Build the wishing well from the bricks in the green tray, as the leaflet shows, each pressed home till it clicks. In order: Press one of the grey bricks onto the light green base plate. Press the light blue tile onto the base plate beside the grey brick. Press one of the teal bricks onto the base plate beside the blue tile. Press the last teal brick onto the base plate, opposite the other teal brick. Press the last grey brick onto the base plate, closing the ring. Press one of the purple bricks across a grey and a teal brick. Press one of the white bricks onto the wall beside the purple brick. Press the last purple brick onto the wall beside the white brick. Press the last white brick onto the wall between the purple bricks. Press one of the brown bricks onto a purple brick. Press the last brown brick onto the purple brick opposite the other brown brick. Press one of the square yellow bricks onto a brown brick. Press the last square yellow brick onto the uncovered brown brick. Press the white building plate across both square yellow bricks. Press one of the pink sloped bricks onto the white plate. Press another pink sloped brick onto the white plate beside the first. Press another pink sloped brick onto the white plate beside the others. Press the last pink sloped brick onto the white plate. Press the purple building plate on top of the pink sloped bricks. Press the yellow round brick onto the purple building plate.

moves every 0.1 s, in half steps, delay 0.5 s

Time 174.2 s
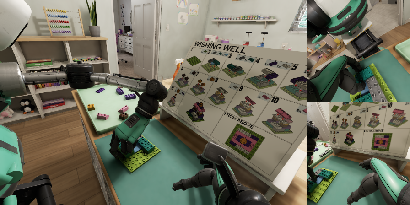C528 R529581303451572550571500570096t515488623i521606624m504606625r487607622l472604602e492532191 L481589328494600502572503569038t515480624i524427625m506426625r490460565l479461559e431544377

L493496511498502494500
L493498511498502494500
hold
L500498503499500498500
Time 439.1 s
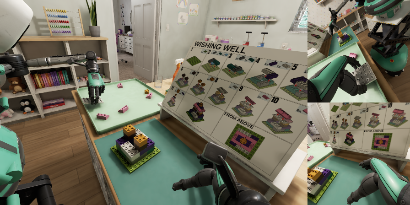C528 R529581303451572549571500570096t515488623i521606624m504606625r487607622l472604602e492533191 L423585406483598488442500582059t515490625i524416626m507416626r490458556l478458551e346542398

L523476487
L532466480
L542462470499506498500e533490513
L549464462500514497500
L548470457502522493500
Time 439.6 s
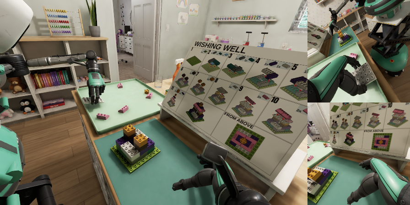C528 R529581303451572549571500570096t515488623i521606624m504606625r487607622l472604602e492533191 L424585406483598488442500582059t515490625i524416626m507416626r490458556l478458551e346542398

L543480454501530492500
L540484454501532492500
L540486454501532492500
L538486455501534492500
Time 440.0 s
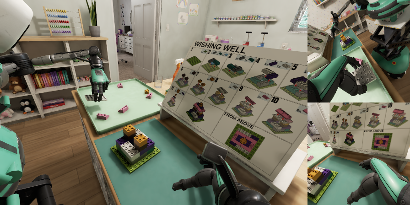C528 R529581303451572549571500570096t515488623i521606624m504606625r487607622l472604602e492533191 L431578401483598489445500583059t515490625i524416626m507416626r490458556l478458551e351542400

L538486455501534492500e551496506
L540486454501532489500e552492505
L540486454501532489500
L538484455501532492500
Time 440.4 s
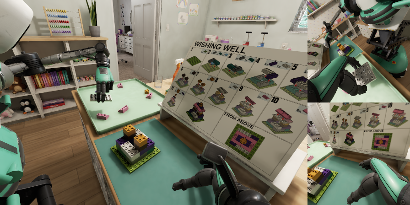C528 R529581303451572549571500570096t515488623i521606624m504606625r487607622l472604602e492533191 L442573390487599494467502594059t515490625i524416626m507416626r490458556l478458551e364542403

L538484455501532492500
L540486454501532492500
L540488454501532492500
L539494452501534494500
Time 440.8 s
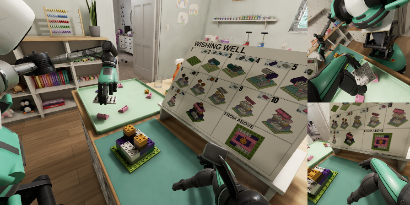C528 R529582303451572549571501570096t515488623i521606624m504606625r487607622l472604602e492533191 L451570380493600497491502600059t515490625i524416626m507416626r490458556l478458551e375541404

L535498450500534497500e565492482
L535500447502534499500e567490478
L535498447502534499500e569492474
L536500449500534500500e568494470
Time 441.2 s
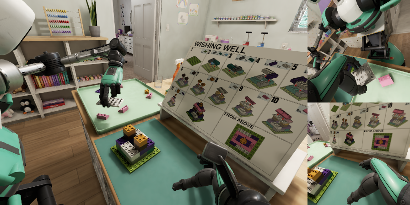C528 R529581303451572549571500570096t515488623i521606624m504606625r487607622l472604602e492533191 L459568372498600499513501599059t515490625i524416626m507416626r490458556l478458551e385541404

L536500452500534500500e564482468
L535500450500534500500e561472465
L535500450500534500500e560468460
L536498449499532498500e558460454
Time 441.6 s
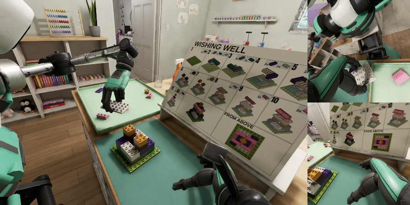C528 R529581303451572549571500570096t515488623i521606624m504606625r487607622l472604602e492533191 L467567361500600500538500593059t515490625i524416626m507416626r490458556l478458551e400539400

L537500446499530498500e555458450
L538502448502520499500e550472451
L539506452502508499500e545492454
L533510461e533504464
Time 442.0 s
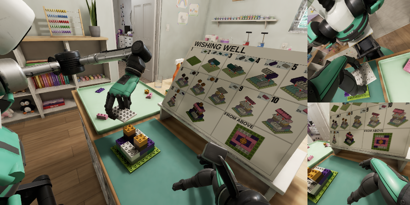C528 R529582303451572549571500570096t515488623i521606624m504606625r487607622l472604602e492533191 L475567349499600500562500578059t515490625i524416626m507416626r490458556l478458551e417534391

L525512473e523504474
L515514483
L507510492
hold
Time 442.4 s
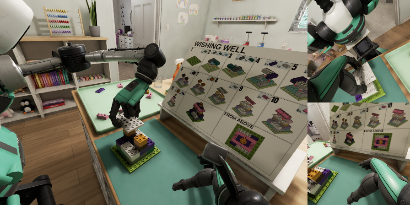C528 R529582303451572549571501570096t515488623i521606624m504606625r487607622l472604602e492533191 L484568338499600500574500568059t515490625i524416626m507416626r490458556l478458551e428529380

L500500500
hold
hold
hold
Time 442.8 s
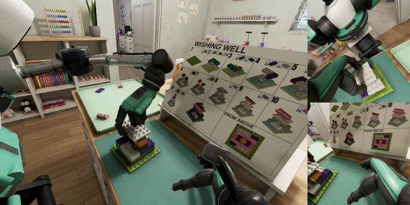C528 R529582303451572549571500570096t515488623i521606624m504606625r487607622l472604602e492533191 L487571334500600500573500568059t515490625i524416626m507416626r490458556l478458551e432530376

L500502500
L500504500499500498500
L500504500497500500500
L500504500497500500500
L499504498
L500504500
L500504500
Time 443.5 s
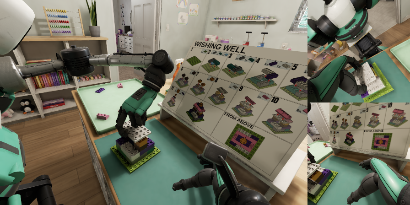C528 R529581303451572549571500570096t515488623i521606624m504606625r487607622l472604602e492533191 L488571334500600500573500568059t515490625i524416626m507416626r490458556l478458551e432530376

L498504501
L498504501
L499506498
L500498500
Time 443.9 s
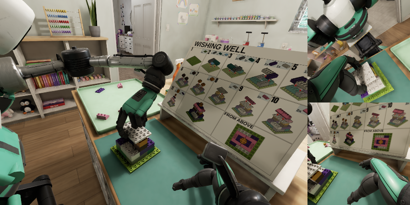C528 R529581303451572549571500570096t515488623i521606624m504606625r487607622l472604602e492533191 L488572333500600499573501568059t515490625i524416626m507416626r490458556l478458551e432531377

L500498500
hold
hold
hold
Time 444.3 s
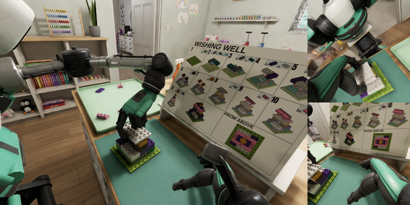C528 R529581303451572550571500570096t515488623i521606624m504606625r487607622l472604602e492533191 L488573334501600499573501568059t515490625i524416626m507416626r490458556l478458551e432531377

hold
Lt500488499i500506500m499506499
Lt500495500i500502500m500502500
Lt500501500i500499500m500499500
Lt500501500i500499500
Lt500502500i500498500m500498500
Lt500502500i500498500m500498500
Lt500504500i500496500m500496500
Li500498500r500501502l500501501
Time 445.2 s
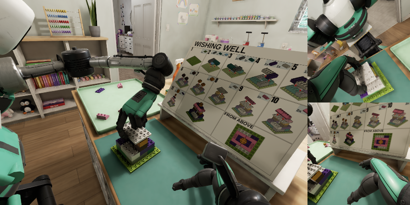C528 R529581303451572549571500570096t515488623i521606624m504606625r487607622l472604602e492533191 L488573334501600499573501568063t515492625i524414626m506414626r490458556l478458551e432531377

Lr500503503l501502504
Lr500501506l500501503
L500498500i500499500r500501504l501502505
L500494500r500500503l500500503
L500490500r500500502l500500503
L500486500r500500502l500500502
L502482499r500500502
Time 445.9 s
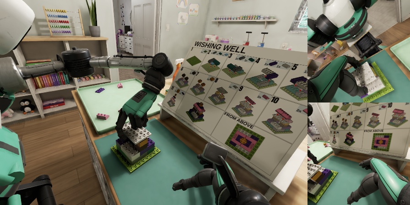C528 R529581303451572549571500570096t515488623i521606624m504606625r487607622l472604602e492533191 L488573334501600499573501568069t515496625i524412626m506411626r490460558l478459553e432531377

L502480499r500500502
L502484499503500500500r500500502l500500501
L502490499
Ll501501501
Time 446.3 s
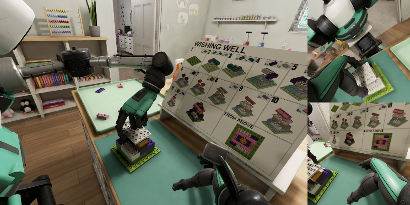C528 R529581303451572549571500570096t515488623i521606624m504606625r487607622l472604602e492533191 L488572334501600499573501568070t515496625i524411626m506410626r490460562l478460557e432531376

hold
hold
Lt500496500i499503500m500505500
hold
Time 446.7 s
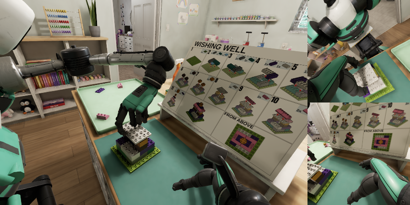C528 R529581303451572549571500570096t515488623i521606624m504606625r487607622l472604602e492533191 L488568333500600499573500568070t515496625i524411626m506410626r490460565l478460558e432529376

Li500503500m500505500
Lt500497500i500503500m500505500
Lt500496500i500504500m500505500
Lm500505500
Lt500496500i500504500m500506500
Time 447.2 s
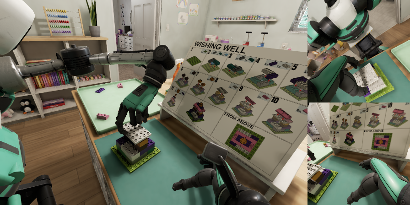C528 R529581303451572549571500570096t515488623i521606624m504606625r487607622l472604602e492533191 L488568333500600500573500568065t515493625i524413626m506414626r490460566l479461559e433529375

Lt500496500i500504500m500506500
Lt500496500i500504500m500506500
Lt500496500i500505500m500506500
Lt500496500i500505500m500506500
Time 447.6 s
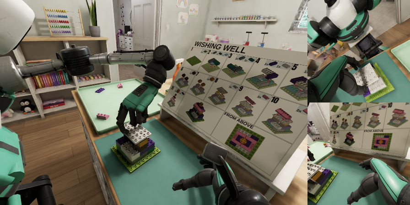C528 R529581303451572549571500570096t515488623i521606624m504606625r487607622l472604602e492533191 L488568333500600500573500568056t515489625i523417626m506420626r490460566l479461559e433529375

Lt500496500i500506500m500506500
Lt500495500i500506500m500506500
Lt500495500i500506500m500506500
Lt500495500i500506500m500506500
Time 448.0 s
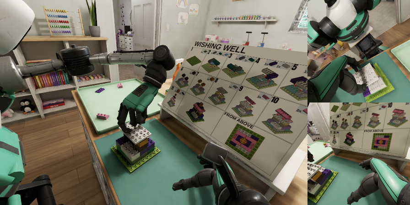C528 R529581303451572549571500570096t515488623i521606624m504606625r487607622l472604602e492533191 L488568333500600500573500568047t515486625i523421626m506426626r490460566l479461559e433529375

Lt500495500i500507500m500506500
Lt500495500i500507500m500506500
Lt500494500i500507500m500506500
Lt500494499i500507499m500506499
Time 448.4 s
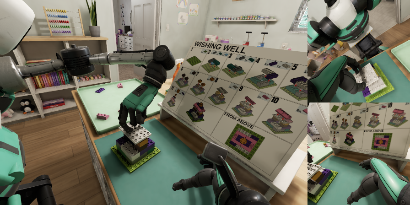C528 R529581303451572549571500570096t515488623i521606624m504606625r487607622l472604602e492533191 L488568333500600500573500568033t515480625i523429626m506435626r490460566l479461559e433529375

Lt499494499i500507499m500506499
Lt499495500i500506500m500506500
Li500504500m500504500
Lt500496500i500505500
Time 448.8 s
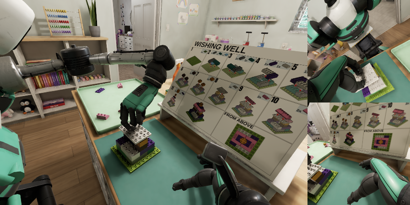C528 R529581303451572549571500570096t515488623i521606624m504606625r487607622l472604602e492533191 L488568333500600500573500568019t516474625i524437626m506442626r490460566l479461559e433529375

Lt500495500i500505500
L500504500t500494500
L500510500t500495500
L500514500t500495500
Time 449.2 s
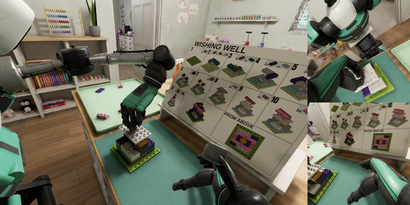C528 R529581303451572549571500570096t515488623i521606624m504606625r487607622l472604602e492533191 L488568333500600500573500568006t515468624i524445626m506449626r490460566l479461559e433529375

L500514500t500496500
L500516500t501495499i499502499m500502499
L500520500t501490496i499504498m499505497r500499498l500500498
L501522502t502485495i499506498m499506497r500500497
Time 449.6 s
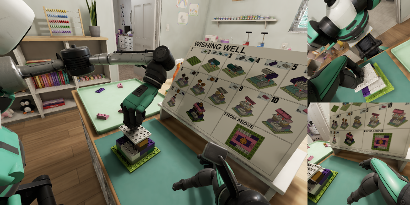C528 R529581303451572549571500570096t515488623i521606624m504606625r487607622l472604602e492533191 L488569333500600500573500568000t515462625i524449626m506449625r490460566l479461559e433530375

L503524500t502485494i499506498m499506497l501500497
L503522500r500500497
L502522503r500500497l501500497
L504524505
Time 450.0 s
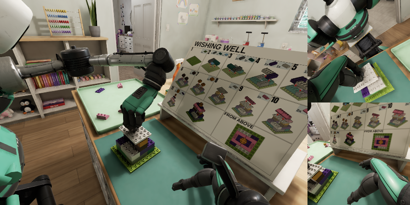C528 R528581303451572550571500570096t515488623i521606624m504606625r487607622l472604602e492533191 L488570333501600500573500568000t515460625i523451625m506450625r490460565l479461559e432530376

L504526505r499500497l500500498
Ll500500498
L505528503r500499497
Lr500499498l500499498
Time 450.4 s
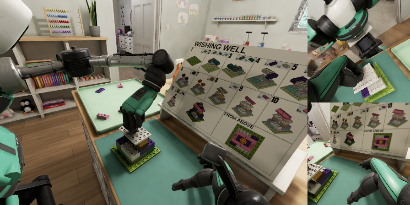C528 R528581302451572550571500570096t515488623i521606624m504606625r487607622l472604602e492533191 L488571333500600500574500568000t514459624i523453624m506451624r491460562l480461556e433531376

hold
Lr499499499
hold
Lr500499499l500499499
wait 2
Lr500498499l500499500
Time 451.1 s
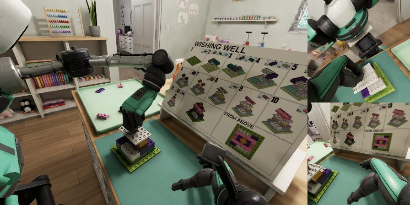C528 R528581302451572550571500570096t515488623i521606624m504606625r487607622l472604602e492533191 L488571333500600500574500568000t514459624i523454624m505452624r490458556l478459551e433531375

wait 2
L505506503
hold
L502502503
L498492501
L498484501
L500480500
L500488500
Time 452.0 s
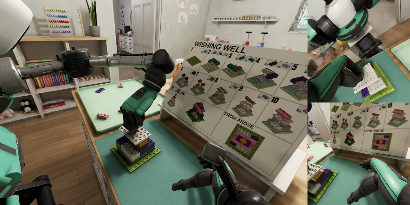C528 R529582303451572549571500570096t515488623i521606624m504606625r487607622l472604602e492533191 L488571333500600500573500568000t514457623i524452625m505451624r490457556l478458551e433531375

hold
hold
hold
hold
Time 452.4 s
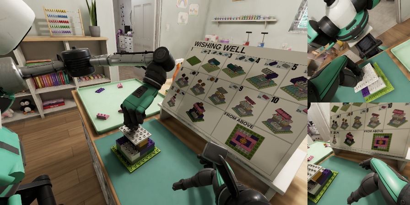C528 R529581303451572550571500570096t515488623i521606624m504606625r487607622l472604602e492533191 L488568333500600500573500568000t515457623i524452625m505451624r490457556l478458551e433530375

hold
L499502498
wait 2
L500500500
hold
Lt502490497i499502499m500504498
Lt501503501i501489503m499509490r499500501
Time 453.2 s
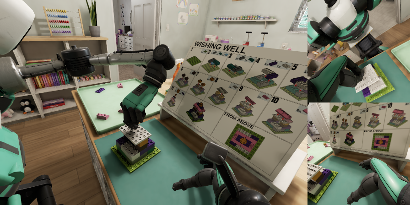C528 R529581303451572550571500570096t515488623i521606624m504606625r487607622l472604602e492533191 L488568333500600500573500568000t515457623i524452625m505451624r490457556l478458551e433530375

Lt500522504i499468504m499513473r500501502l500501501
Lt498542502i494452501m499509458r500503506
Lt498540500i493460498m500499461r500502508l500501504
Lt501531497i495473495m502493477r500501505l501502507
Lt501520496i495487496r500500502
Lr500500502
Ll500500502
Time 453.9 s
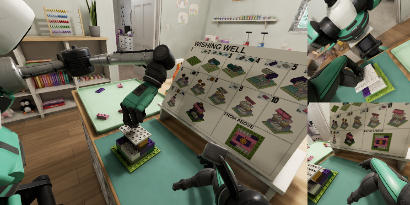C528 R529581303451572550571500570096t515488623i521606624m504606625r487607622l472604602e492533191 L488568333500600500573500568000t516463625i525440628m505458615r490457557l478458551e433530375

Lt500496501i499503501r500501502
L500498503500498500500t500489501i500510501
L497496505500494500500t500487501i500512501
L494494512500486500500t500488500i500512500
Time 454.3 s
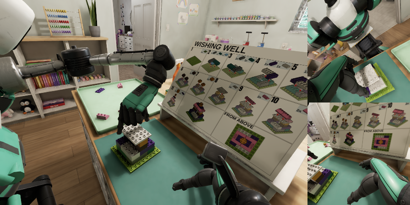C528 R529581303451572550571500570096t515488623i521606624m504606625r487607622l472604602e492533191 L488568333500600500573500568067t515509624i517397625m506457575r490459563l479461558e433530375

L491492517500478500500t500489500i500512500
L488488524498470501500t500494501i500507501m500500499e470492533
L486486531498464501500t501480499i501521499m500500497r500499498l501500498
L487492538500462500500t500499500i500501500m501500500r500500501l501500500
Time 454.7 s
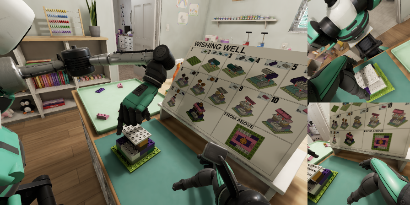C528 R529581303451572550571500570096t515488623i521606624m504606625r487607622l472604602e492533191 L488567334500600500573500569060t515504625i515402626m506457575r490460566l478461560e432530376

L488498543500462500500t500486498i501514498m500500499r500500499l500500499
L489500544500462500500t499507500i499492500m500500502r500500501l500500501
L488500543500462500500i500494500
L488500543500462500500t500508500r500500501e450498534
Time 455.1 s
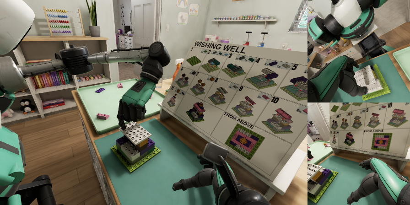C528 R529581303451572550571500570096t515488623i521606624m504606625r487607622l472604602e492533191 L487566337500600500562500579042t515493625i515414625m506457574r490460566l478461560e428529380

L489502544500462500500e449494529
L489500544500460500500
L486500544500460500500
L486500544500462500500
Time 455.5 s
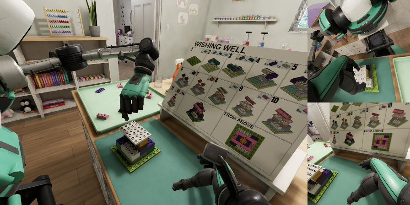C528 R529581303451572550571500570096t515488623i521606624m504606625r487607622l472604602e492533191 L484565346500600500537500593026t515482624i516426625m506457573r490460565l479461559e419530389

L488500543500462500500
L489500544500462500500
L489500544500462500500e450494517
L488498543500462500500e450492514
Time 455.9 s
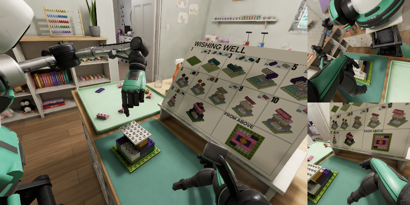C528 R529581303451572550571500570096t515488623i521606624m504606625r487607622l472604602e492533191 L481565356500600500505500600038t515490624i515416625m506457575r490460566l479461560e405530397

L488500543500462500500e450498511
L489498544500462500500e451498508
L488502543500462500500e455498507
L496504544500462500500e461500505
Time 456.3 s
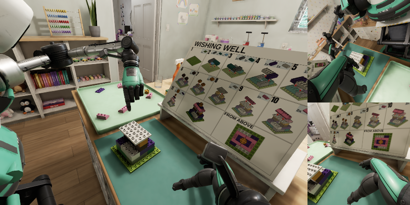C528 R529581303451572550571500570096t515488623i521606624m504606625r487607622l472604602e492533191 L479565366500600500476500597038t515490624i515416625m506457575r490460566l479461560e394530401

L503506543500462500500e470500503
L506506543500462500500e476498501
L506508541500462500500e476498501
L506506541502462499500
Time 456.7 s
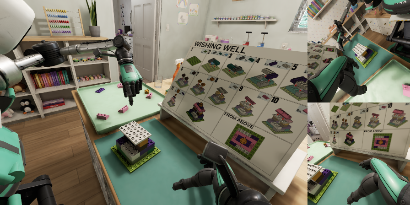C528 R529581303451572550571500570096t515488623i521606624m504606625r487607622l472604602e492533191 L476565375500600500450500586038t515490624i515416625m506457575r490460566l479461560e384529403

L508508542502460499500
L509504544502460499500
L508506542500462500500
L508508542500462500500
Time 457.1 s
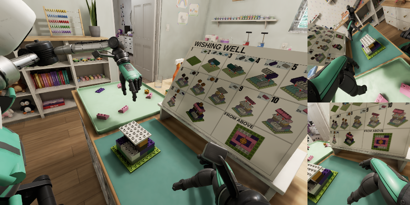C528 R529582303451572549571501570096t515488623i521606624m504606625r487607622l472604602e492533191 L477567383500600499430500571038t515490624i515416625m506457575r490460566l479461560e380529404

L508508542500462500500
L508508542502462499500e493488498
L508506542502462499500
L506504541502462499500
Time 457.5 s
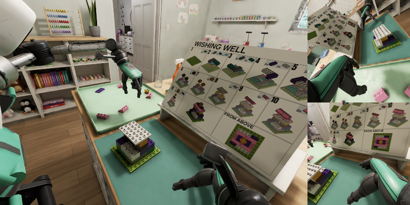C528 R529581303451572550571500570096t515488623i521606624m504606625r487607622l472604602e492533191 L479568394500600500410500544038t515490624i515416625m506457575r490460566l479461560e375528404

L506508541500460500500
L508508542500460500500
L508506542501462502500
L510508538503462500500
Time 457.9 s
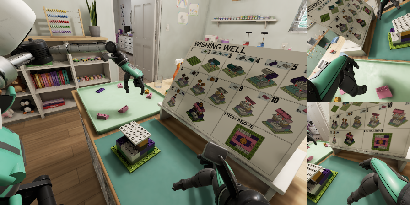C528 R529581303451572550571500570096t515488623i521606624m504606625r487607622l472604602e492533191 L481570403500600500402500517038t515490624i515416625m506457575r490460566l479461560e373527404

L511508534502462499500e513486497
L513510530500462500500
L517510528500462500500
L518514526503462500500
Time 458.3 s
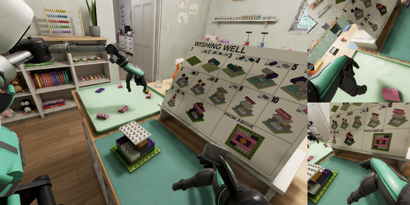C528 R529582303451572549571500570096t515488623i521606624m504606625r487607622l472604602e492533191 L482572411500600499400500492038t515490624i515416625m506457575r490460566l479461560e374526403

L518512526503460500500
L517512528500460500500
L518512526500462500500
L518512526502462499500e539492492
